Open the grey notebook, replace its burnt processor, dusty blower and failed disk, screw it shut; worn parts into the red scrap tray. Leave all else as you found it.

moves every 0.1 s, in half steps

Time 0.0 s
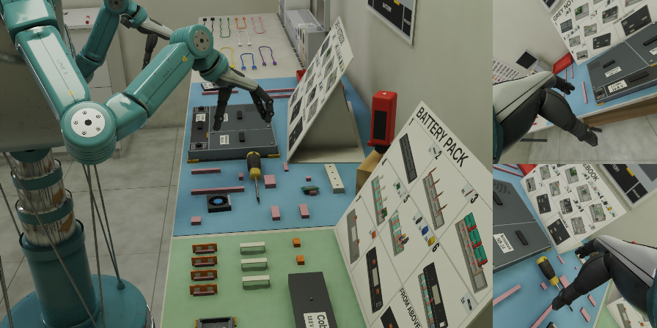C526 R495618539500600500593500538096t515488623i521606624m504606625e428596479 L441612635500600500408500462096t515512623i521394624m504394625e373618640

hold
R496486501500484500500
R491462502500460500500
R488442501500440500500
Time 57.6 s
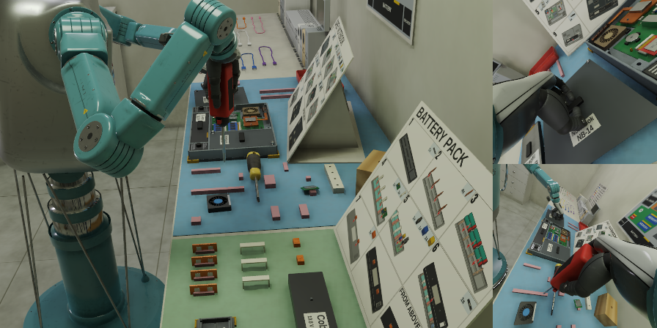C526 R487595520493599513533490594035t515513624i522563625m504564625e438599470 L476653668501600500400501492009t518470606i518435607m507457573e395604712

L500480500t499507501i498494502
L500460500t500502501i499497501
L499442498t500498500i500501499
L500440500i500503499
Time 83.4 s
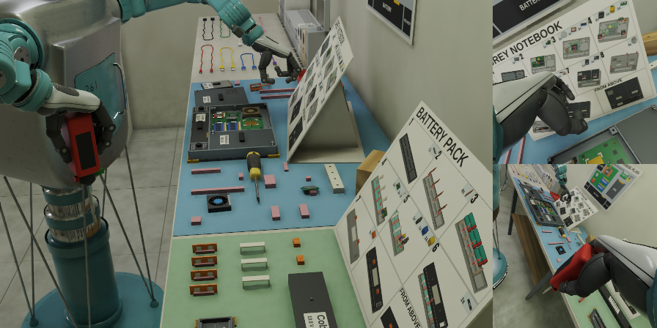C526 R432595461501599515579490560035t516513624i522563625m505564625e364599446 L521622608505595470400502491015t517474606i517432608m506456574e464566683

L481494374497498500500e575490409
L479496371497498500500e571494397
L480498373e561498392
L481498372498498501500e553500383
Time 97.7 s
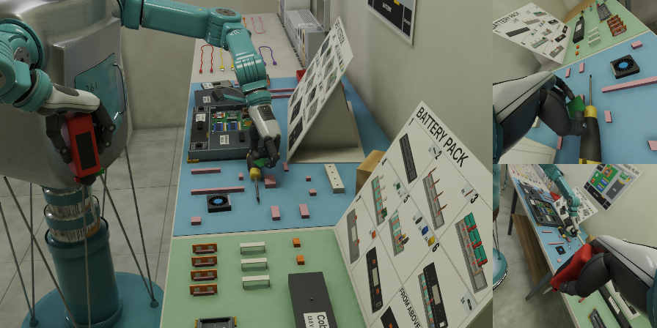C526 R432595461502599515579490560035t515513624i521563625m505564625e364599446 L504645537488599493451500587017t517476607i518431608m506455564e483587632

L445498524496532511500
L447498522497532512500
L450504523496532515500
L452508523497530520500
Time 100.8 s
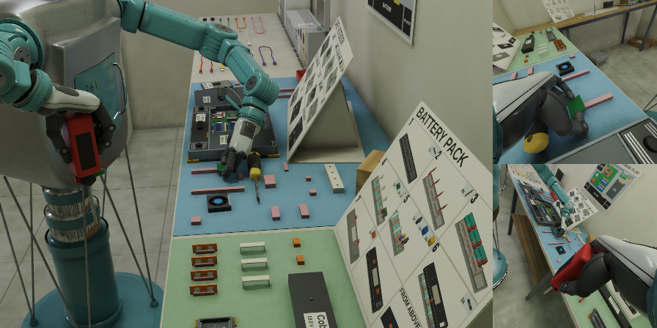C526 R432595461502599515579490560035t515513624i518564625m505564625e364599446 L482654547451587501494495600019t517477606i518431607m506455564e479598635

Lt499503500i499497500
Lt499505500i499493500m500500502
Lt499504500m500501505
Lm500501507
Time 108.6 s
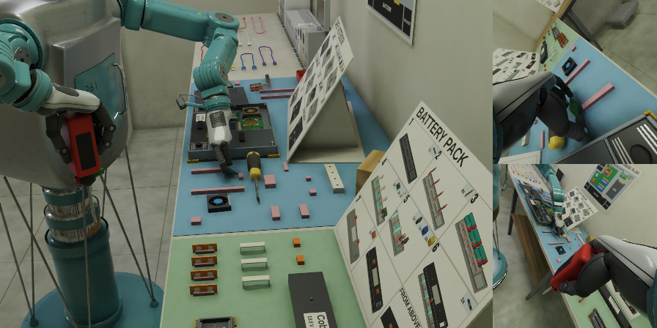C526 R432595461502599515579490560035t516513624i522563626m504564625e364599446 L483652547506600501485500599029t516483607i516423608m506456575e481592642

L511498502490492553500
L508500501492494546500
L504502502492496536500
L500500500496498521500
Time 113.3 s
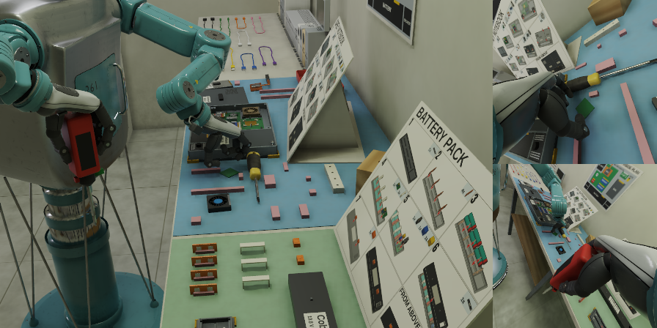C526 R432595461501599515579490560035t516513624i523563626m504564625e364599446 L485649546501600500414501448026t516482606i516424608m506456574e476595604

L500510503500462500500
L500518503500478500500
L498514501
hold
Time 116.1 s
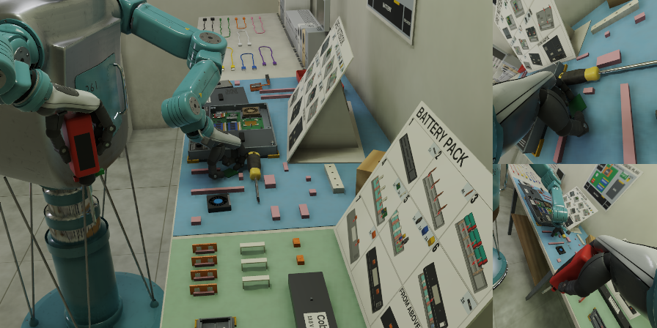C526 R432595461502599515579490560035t518513624i518563625m503562625e364599446 L485656546500600500426500433018t517477607i517431608m506456574e474595599

hold
Lt500497499i501504499m500500497
L500502500m500500497
Lm500500497
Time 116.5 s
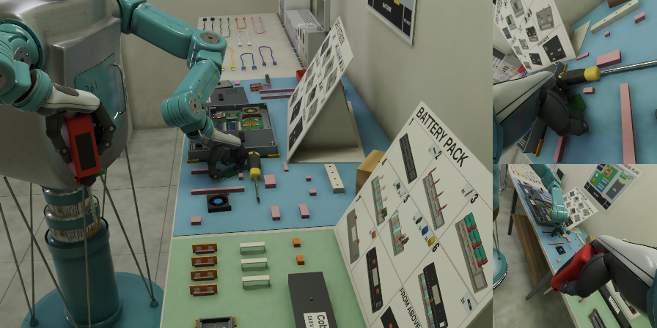C526 R432595461502599515579490560035t515513624i518563625m503563625e364599446 L485656546500600500426500433017t517476606i518431607m506456570e474595599

Lm500500497
Lm500500497
hold
hold
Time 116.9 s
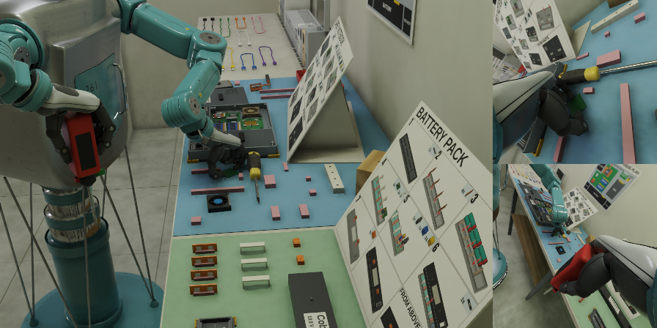C526 R432595461502599515579490560035t515513624i518563625m503563625e364599446 L485656546500600500426500433017t517476606i518431607m506456566e474595599

L500496500
L500494500
L499488498
L498484497
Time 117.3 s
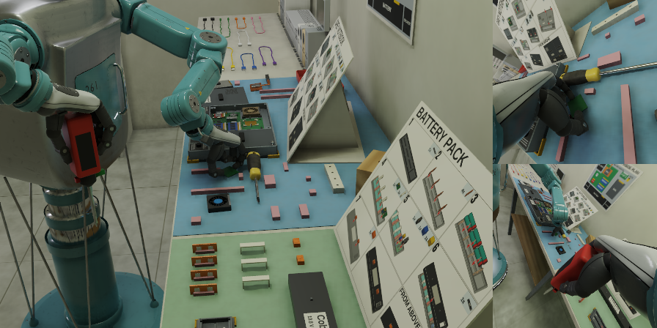C526 R432595461502599515579490560035t515513624i518563625m503563625e364599446 L485654545500600500426500433017t517476606i518431607m506456566e474595599

L492480493
L490480493
L492486493
Rt501544487 L498494497
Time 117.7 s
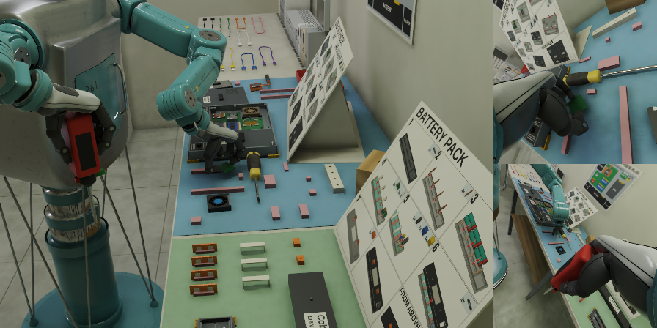C526 R432595461502599515579490560035t515513624i518563625m503563625e364599446 L484651544500600500426500433017t517476606i518431607m506456566e474594598

hold
hold
hold
L499500498502522503500e509486506
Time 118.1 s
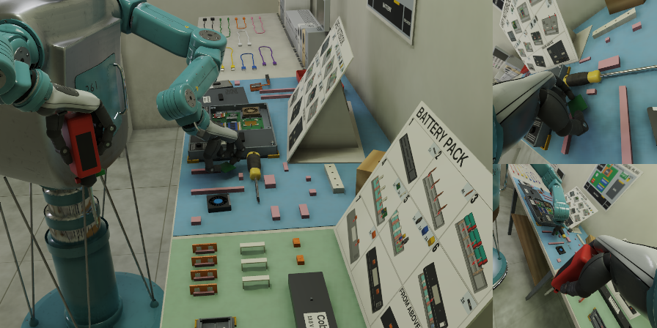C526 R432595461502599515579490560035t513513624i519563625m503564625e364599446 L484651544500600500426500433017t517476606i518431607m506456566e474594598

L499498496505544504500
L500496493505554504500
L500498490506556505500e510496523
L500498490506558505500i500504499m500499499e508506527
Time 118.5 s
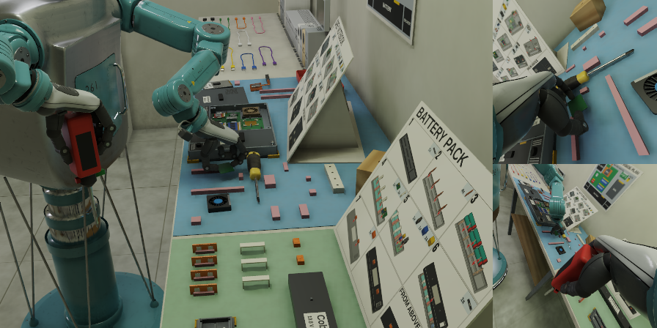C526 R432595461502599515579490560035t513513624i519563625m503564625e364599446 L483650542498600505405499468017t517476606i518431607m506456566e477590601

L498498491507558502500
L500498493507558502500
L500498493507558502500e512490526
L498498491507556502500t500497499m500500498
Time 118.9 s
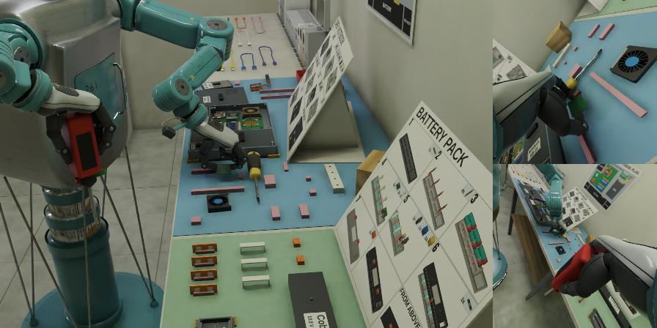C526 R432595461502599515579490560035t513513624i519563625m503564625e364599446 L483650541500599512401498510017t517476606i517431607m506455565e479589607

L498498491507556500500
L501498492510556497500
L504498495514556495500
L506500495514556492500e511472512
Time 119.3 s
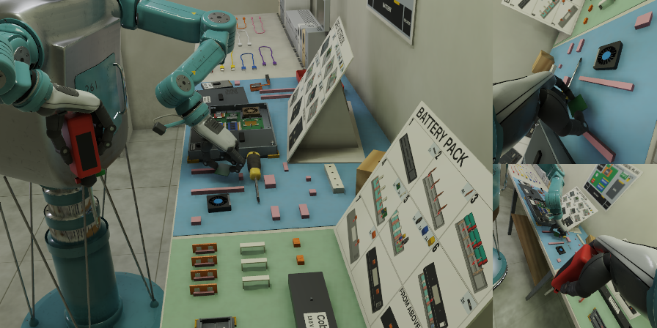C526 R432595461502599515579490560035t513513624i519563625m503564625e364599446 L484650539509598519413498549017t517476607i517431607m506455563e481585610

Rt504544486i501472487 L509502496514554489500e510470510
L512500496515554486500
L510498497515554484500
L510500500514554482500
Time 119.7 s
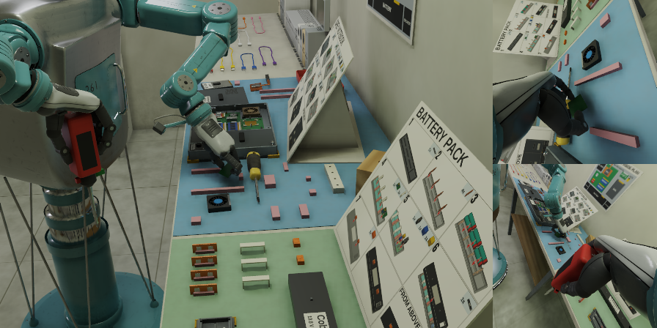C526 R432595461502599515579490560035t512513624i522563626m504564625e364599446 L487650539528594522439499579017t517476607i517431607m506455563e483580612

L510500500512554483500
Rt506544486 L510500500510552483500e506474518
L510500500506552481500
L508500501504548482500e506498531
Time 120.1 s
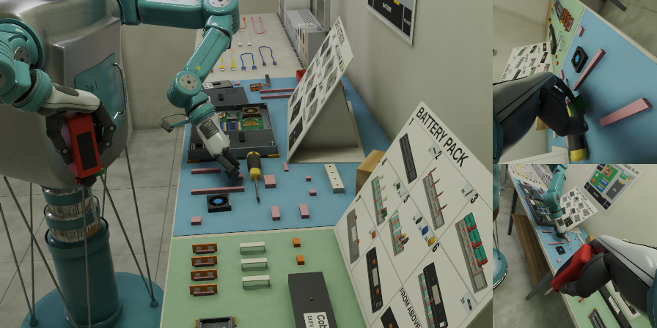C526 R432595461502599515579490560035t513513624i522563626m504564625e364599446 L490649538547587514473500596017t517476607i517431607m506455563e484575616

L510502503504540485500
L511508502503526490500e502510523
L513512500501512494500
Rt507544486 L508510501
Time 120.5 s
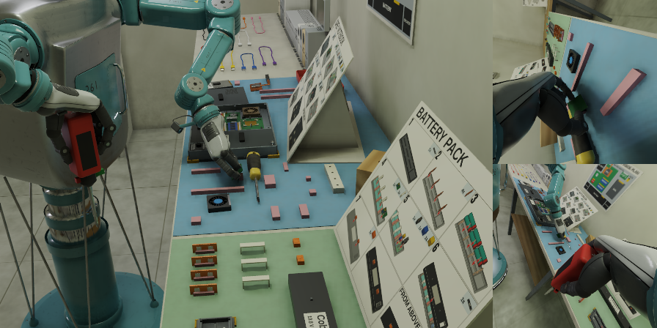C526 R432595461502599515579490560035t513513624i522563626m504564625e364599446 L492651538554584507489499599017t517476607i517431607m506455563e485577621

hold
hold
hold
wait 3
L499504498
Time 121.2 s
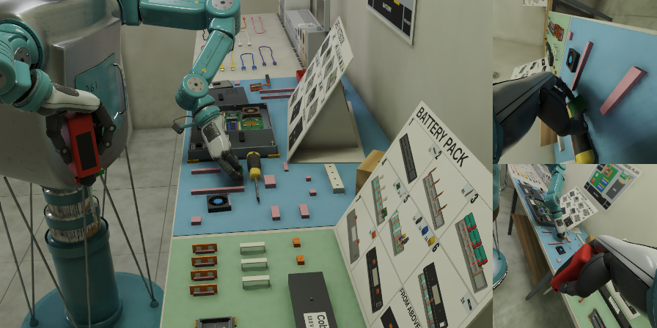C526 R432595461502599515579490560035t514513624i522563626m504564625e364599446 L493651538555584507489499599017t517476607i517431607m506455563e485577621

L497508500
L496508501
L497506502
L498506501
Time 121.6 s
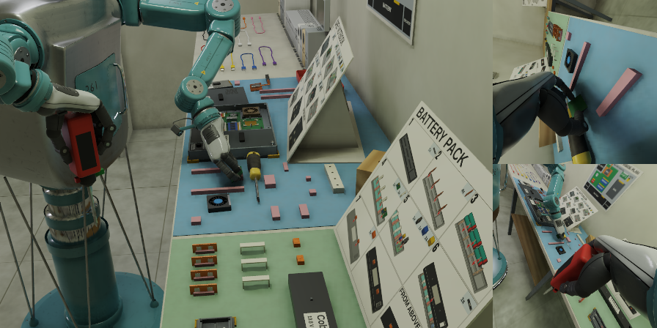C526 R432595461502599515579490560035t514513624i522563626m504564625e364599446 L492652538555584507489500599017t517476607i517431607m506455563e485578621

hold
L500504500
Lt500498499i500503500
Lt500499500i500501500
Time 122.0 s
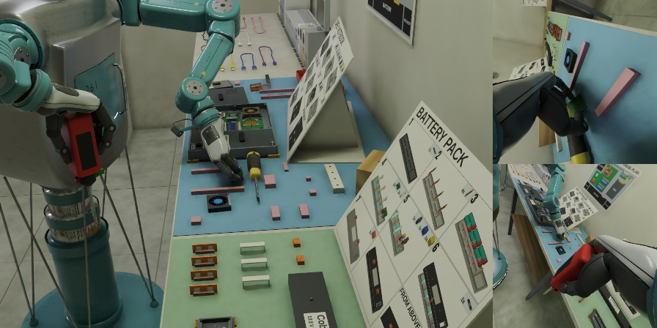C526 R432595461502599515579490560035t514513624i522563626m504564625e364599446 L492653538555584507489500599017t517476607i517431607m506455563e484579621

Lt500501500i500499500
Rt507544486 Lt500502500
Lt500503500i500498500
Lt500503500i500497500
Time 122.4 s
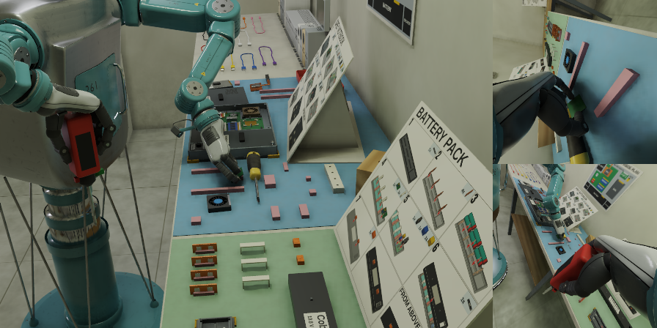C526 R432595461502599515579490560035t516513624i522563626m504563625e364599446 L492653538554584507489500599020t517478607i517430608m506455563e484579621

Lt499505500i499494500m500500502
Lt499505500i499494500m500501505
Lm500500506
Lm500500506
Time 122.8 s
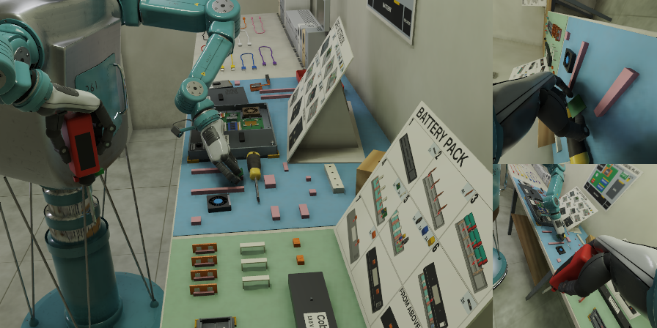C526 R432595461502599515579490560035t517513624i522563626m504563625e364599446 L492653538555584507489499599027t516483607i516424608m506456567e484579621

Li500499500m500500505
Rt503544486 Lm500501504
hold
hold
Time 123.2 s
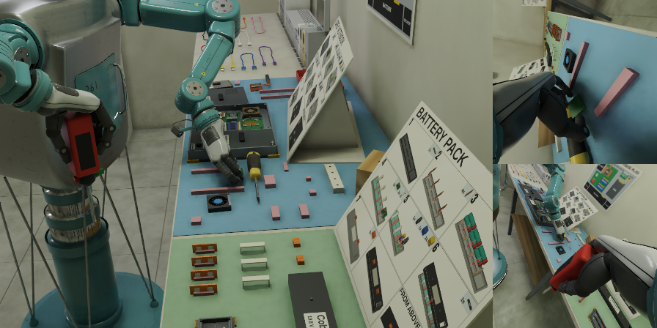C526 R432595461502599515579490560035t517513624i522563626m504563625e364599446 L492653538555584507489499599029t516483607i516423608m506456573e484579621

Lm500500501
hold
hold
L503502500499502508500
L508504501498504517500
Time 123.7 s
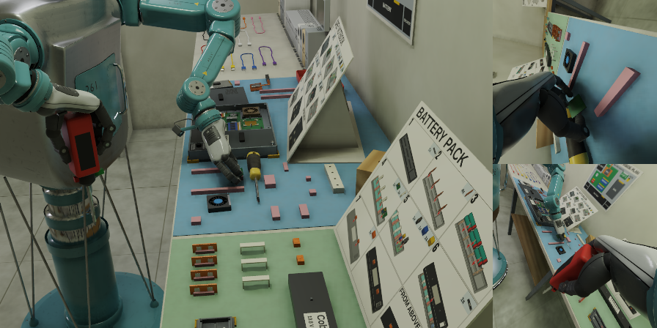C526 R432595461502599515579490560035t517513624i522563626m504563625e364599446 L492653538553585506489499599029t516483607i516423608m506457574e485579622

L511504502498506521500
L510504500498506521500
L510504500498504521500
L511504502497504520500
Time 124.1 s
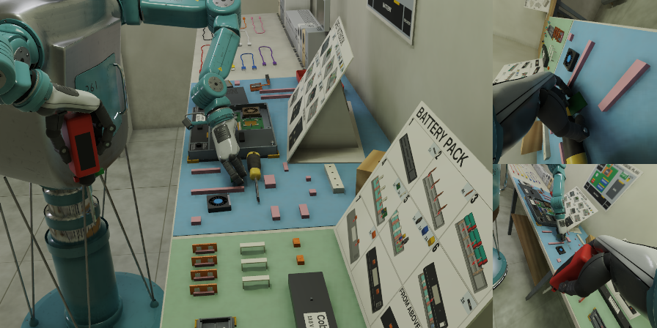C526 R432595461502599515579490560035t517513624i522563626m504563625e364599446 L494655538538592503493499600029t516483607i516423608m506457574e485576624

L511504502497504520500
L510504500497504520500e501474494
Rt502544486 L507500500498502514500e501478494
hold
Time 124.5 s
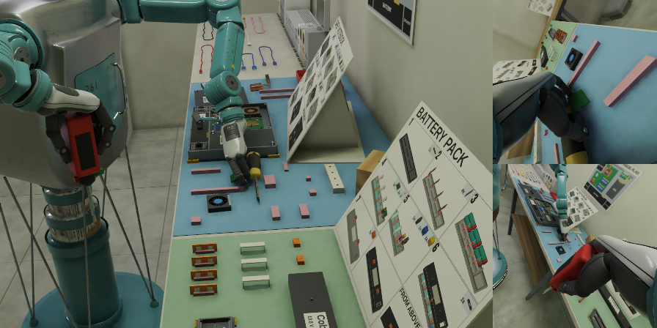C526 R432595461502599515579490560035t516513624i522563626m504563625e364599446 L495655538528596501496500600029t516483607i516423607m506457574e485572624

hold
L500500500
Lt501495500i501505500
hold
Li501505500
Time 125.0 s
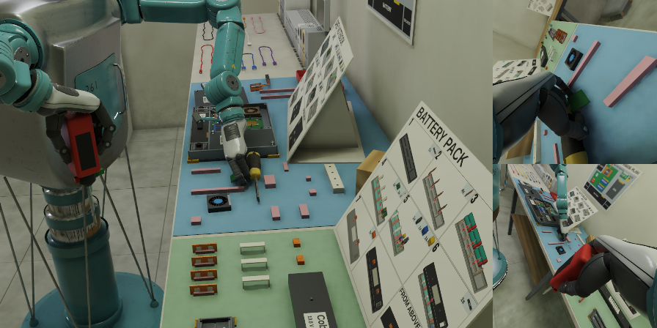C526 R432595461502599515579490560035t516513624i522563626m504563625e364599446 L495655538527596501496500600025t516481607i517425608m506457574e485572624

Lt500497500i500503500
hold
Lt500502500
Lt500500499i500503499m500500499
Lt500499500i500501500m500499500
Lt501496500i501504500m500500501
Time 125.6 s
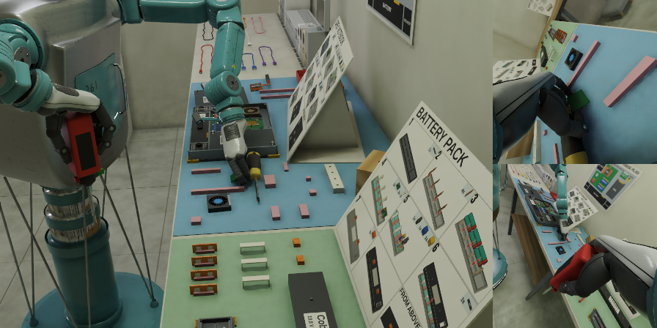C526 R432595461502599515579490560035t516513624i522563626m504563625e364599446 L495655538527596501496500600019t516478606i517431607m506456574e485572624

Lt501496500i500503501m500500501
Lt501496500
Lt500500499i500501500
Lt500498499i501503499m500500498
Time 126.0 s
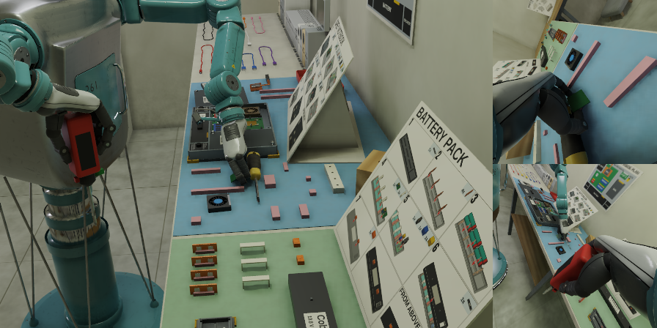C526 R432595461502599515579490560035t516513624i522563626m504563625e364599446 L495655538527596501496500600014t517474606i517433608m506456575e485572624

Lm500500497
Lm500500497
Lt500499501i499499501m500500501
Li499498501
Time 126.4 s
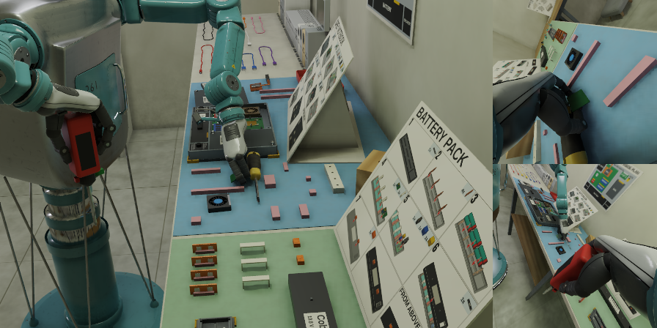C526 R432595461502599515579490560035t516513624i522563626m504563625e364599446 L495655538527596501496500600011t517473606i518436607m506456572e485572624

Lm500500502
Lm500500501
hold
hold
L500498500
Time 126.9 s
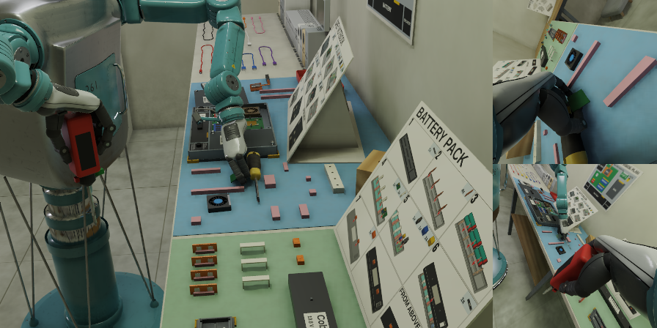C526 R432595461502599515579490560035t516513624i522563626m504563625e364599446 L495655538527596501496500600012t517472607i517434608m506457574e485572624

hold
L498496501
L497494500
L496492498t500499499
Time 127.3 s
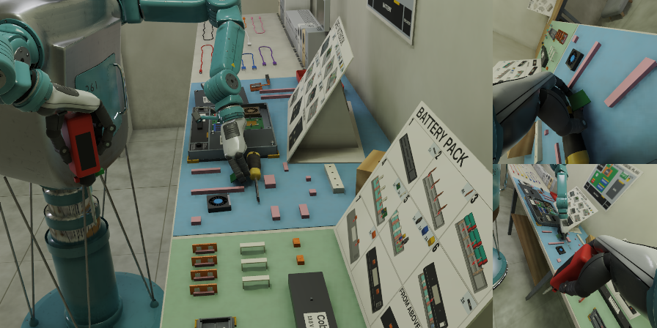C526 R432595461502599515579490560035t516513624i522563626m504563625e364599446 L495655538527596501496500600012t517472607i517434608m506457574e485571624

L494492499i500502500
L494492499t500497499i500502499
L494492499t501495499i501504498m500500497
L494494499i501504498
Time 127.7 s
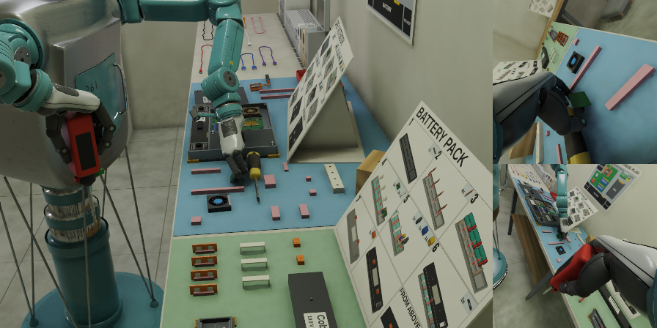C526 R432595461502599515579490560035t516513624i522563626m504563625e364599446 L494653538527596501496500600007t518469606i518437607m506457572e485570625

L496496501m500500497
L496496501t500498499m500500497
L494494499500500503500t500499501i500501502m500500503
L492494499501500504500t500501500i500500501
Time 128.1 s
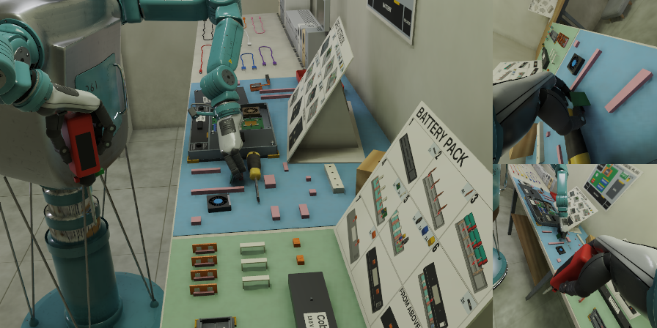C526 R432595461502599515579490560035t516513624i522563626m504563625e364599446 L493652538526596501496500600003t518466606i518439607m506457572e485570625

L492494499499500506500t500500501i500500501
L492494499499500506500t500499500i500501500
L503502500502500499500t500497499i500503499m500500498
Lt500496498i500504498m500500497
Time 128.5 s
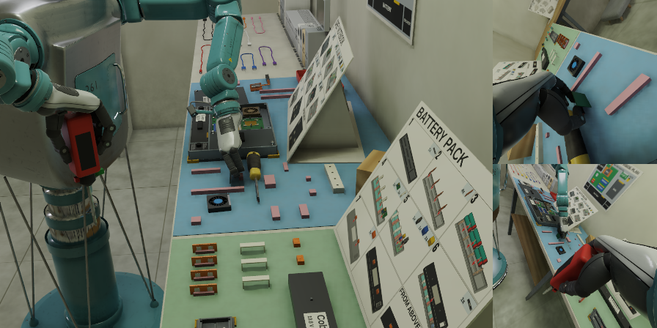C526 R432595461502599515579490560035t516513624i522563626m504563625e364599446 L492652538525597502496500600001t518465605i518441607m506457573e485569624

Lt500497499m500500497
Lm500500497
Lt500499500i500501500m500500497
L496498501498500501500t499504502i499497502m500500502
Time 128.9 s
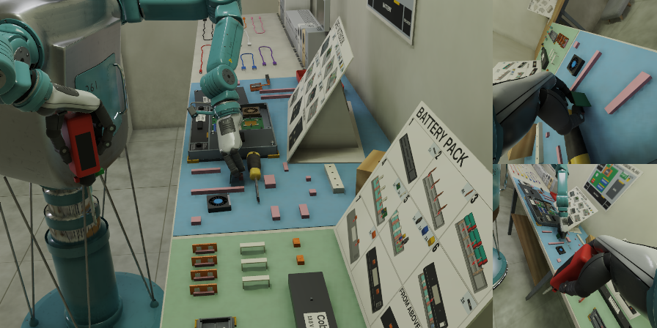C526 R432595461502599515579490560035t516513624i522563626m504563625e364599446 L492652538525597502496499600000t518463605i519443606m506457569e485569624

L488492501498500507500m500499504
Rt504544486i498471486 L481490502497500510500
L484492502499500508500t500501500m500500502
L487496500500500507500m500500502
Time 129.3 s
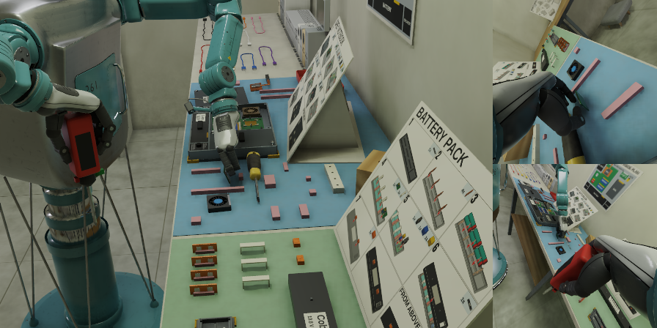C526 R432595461502599515579490560035t516513624i520563625m504563625e364599446 L489650538520598500496501600003t517466606i518440608m507456573e486568625

L490498500499500506500
L490500500499500506500
L488502501499500506500
L490500500500500507500t500504500i499496500
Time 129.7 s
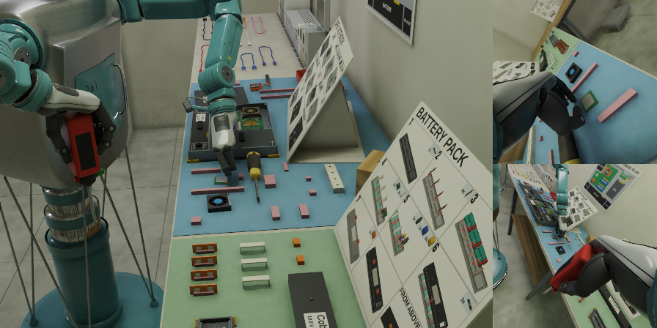C526 R432595461502599515579490560035t516513624i520563625m504563625e364599446 L487650538516599500496501600003t517466606i518440608m507456574e486568625

L493494500500500513500t500508502i499493500
L494488499499500518500
L494486499500500520500t500504500
L496488498499500518500
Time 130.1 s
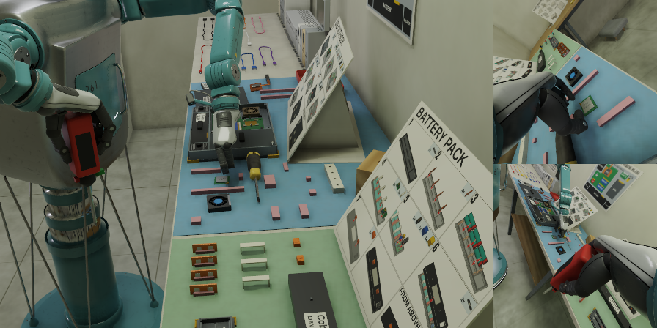C526 R432595461502599515579490560035t516513624i520563625m504563625e364599446 L485648538505600500496500600014t517474608i517433608m507456574e485563624

L497494500e498484494
hold
hold
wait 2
Rt503544486i500472487
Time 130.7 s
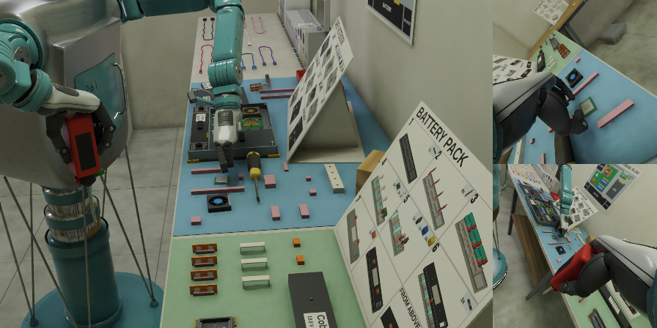C526 R432595461502599515579490560035t516513624i520563625m504563625e364599446 L484648538500600499496501600014t518474607i517433608m507456574e485561623

hold
hold
L495518496500504500500
L488534494501508502500e502534489
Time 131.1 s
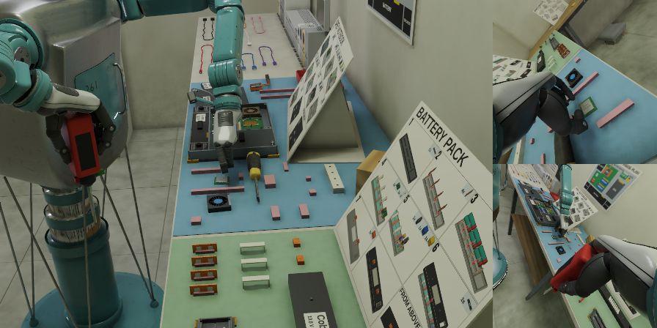C526 R432595461502599515579490560035t516513624i519563625m504563625e364599446 L484648538500600499496501600014t517474607i517433608m507456574e485562623

L491536494e502540496
L498526497e501534502
L500520500
Rt502544486 L498516501
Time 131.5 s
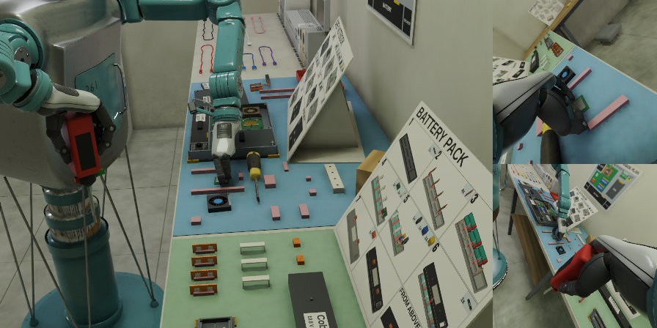C526 R432595461502599515579490560035t516513624i519563625m504563625e364599446 L483655537500600500499500600014t517474607i517433608m507456574e485569622

L498510501
L498506501
Li500499501
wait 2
Lt500495500i500504501
hold
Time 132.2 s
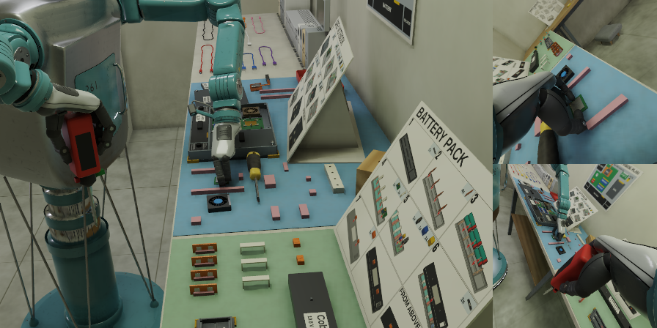C526 R432595461502599515579490560035t515513624i519563625m504563625e364599446 L482656537500600499499501600012t517473606i517435607m507456574e485570622

Li500504501
Lt500499500i500501500
Lt501497498i501503498m500500498
Lt501495498i501505498m500500497
Li501505498m500500497
Lm500500497
L498504501m500500497
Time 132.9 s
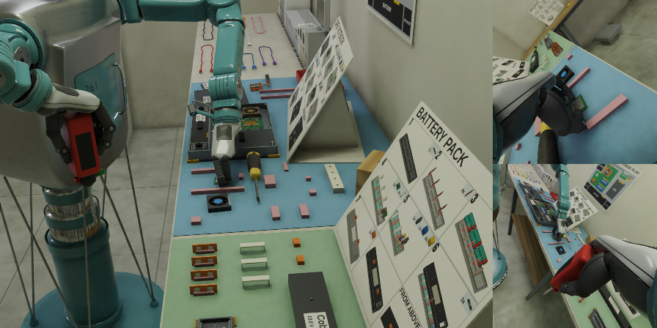C526 R432595461502599515579490560035t515513624i519563625m504563625e364599446 L482656537500600499499501600012t517472606i518435607m507456571e485570623

L498500501m500500497
L498494501
L500488500m500500497
L500476500t501494498i501506498m500500497
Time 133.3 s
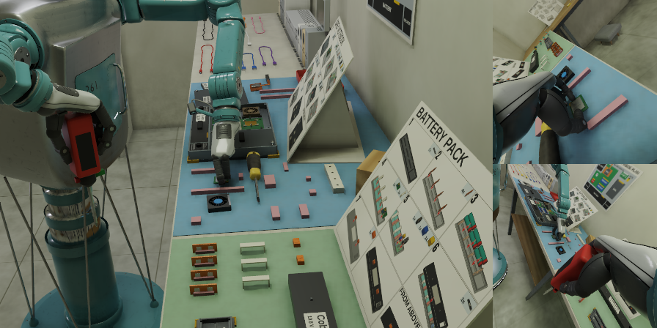C526 R432595461502599515579490560035t515513624i519563625m504563625e364599446 L482654537500600500499500600012t518472607i518435607m507456567e485569623

L501462502
L501452502t500494497m500500497
Rt502544486 L498452501
L497464500500502500500
